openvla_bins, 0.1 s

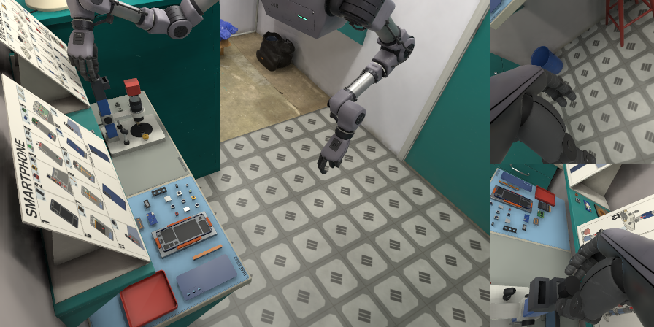R -514 -306 1179, -6 67 74, 2 74 -67, 34, tips 15 22 125, 23 72 126, 5 72 126, -11 40 66, -27 38 59. L 332 -6 1335, 26 53 81, 74 -64 18, 79, tips 15 0 124, 25 -93 125, 5 -94 126, -11 -40 66, -27 -38 59. Base. Camera 1857, 5 -68 -73

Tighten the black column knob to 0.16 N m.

128 128 128 129 108 106 77 128 132 128 128 123 128 128 124 128 128 128 128 128 128 128 128 128 128 128 128 128 209 128 128 128 128 128 128 128 128 128 128 128 128 128 128 128 128 128 128
